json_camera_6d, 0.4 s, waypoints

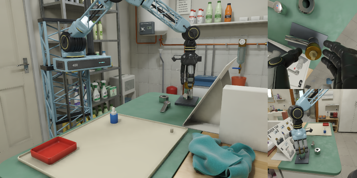R 322 -40 1176, 2 97 23, 12 -23 97, 63, tips 0 -44 176, 30 41 178, 0 42 178, -30 41 178. Camera 1216, -2 -97 -23
{"arm": {"position": [0.322, -0.040, 1.176], "rotation": [-0.993, -0.005, 0.121, 0.119, -0.231, 0.966], "gripper": 0.063, "thumb": [0.000, -0.044, 0.176], "index": [0.030, 0.041, 0.178], "middle": [0.000, 0.042, 0.178], "ring": [-0.030, 0.041, 0.178]}}

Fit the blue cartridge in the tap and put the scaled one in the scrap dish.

{"arm": {"position": [0.320, -0.040, 1.176], "rotation": [-0.645, -0.162, 0.746, 0.764, -0.165, 0.624], "gripper": 0.064, "thumb": [0.000, -0.045, 0.176], "index": [0.030, 0.042, 0.178], "middle": [0.000, 0.042, 0.178], "ring": [-0.030, 0.041, 0.178]}}
